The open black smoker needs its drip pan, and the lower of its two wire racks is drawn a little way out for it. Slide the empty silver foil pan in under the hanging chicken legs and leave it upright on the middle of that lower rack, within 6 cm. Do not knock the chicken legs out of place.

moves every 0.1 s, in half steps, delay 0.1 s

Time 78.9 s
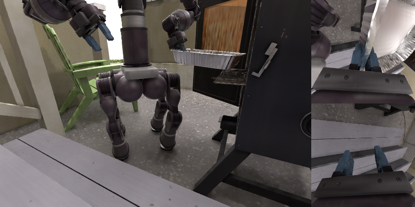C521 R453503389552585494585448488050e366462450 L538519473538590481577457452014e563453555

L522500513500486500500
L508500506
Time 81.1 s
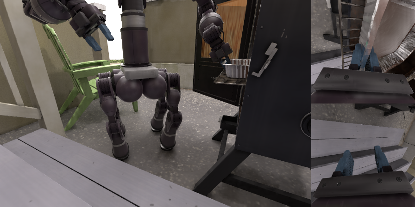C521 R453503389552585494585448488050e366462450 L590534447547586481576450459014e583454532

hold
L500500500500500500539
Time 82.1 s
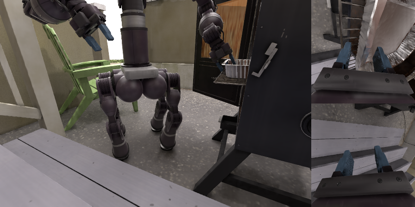C521 R453503389552585494585448488050e366462450 L589532448547586481576450459053e583454533

L460438518
L450428524
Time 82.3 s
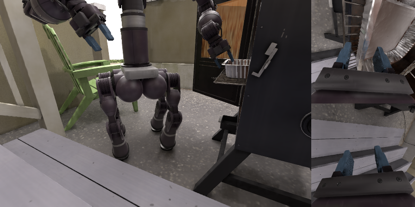C521 R453503389552585494585448488050e366462450 L585526450547586481576450459053e583452537

L442430528
L441440529
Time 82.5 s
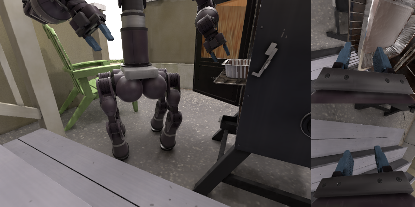C521 R453503389552585494585448488050e366462450 L579519453547586481576450459053e582451540

L451460525
L466476518
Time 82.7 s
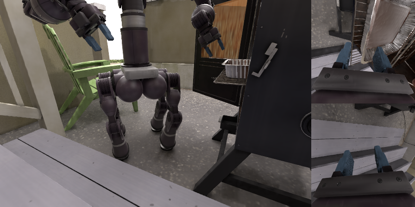C521 R453503389552585494584448488050e366462450 L574514455547586481576449459053e581450543

L482490510
hold
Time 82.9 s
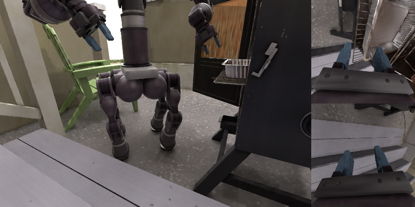C521 R453503389552585494585448488050e366462450 L571513457547586481576449459053e580450544

L500500500
hold
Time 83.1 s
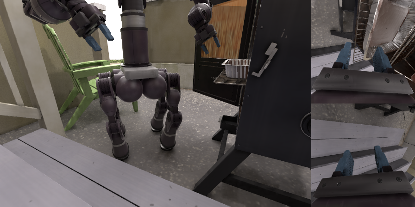C521 R453503389552585494585448488050e366462450 L571513457547586481576450459053e580450544

hold
hold
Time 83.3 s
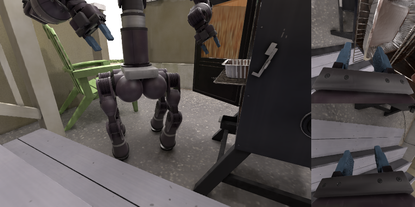C521 R453503389552585494585448488050e366462450 L571513457547586481576450459053e580450544

hold
hold
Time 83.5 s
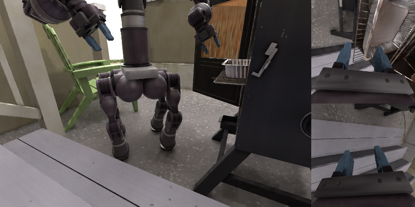C521 R453503389552585494585448488050e366462450 L571513457547586481576450459053e580450544

hold
hold
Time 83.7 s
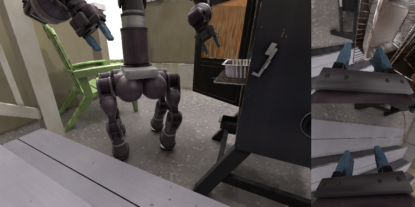C521 R453503389552585494585448488050e366462450 L571513457547586481576450459053e580450544

hold
hold
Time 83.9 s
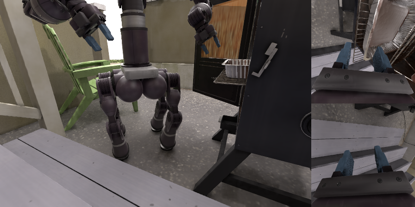C521 R453503389552585494585448488050e366462450 L571513457547586481576450459053e580450544

hold
hold
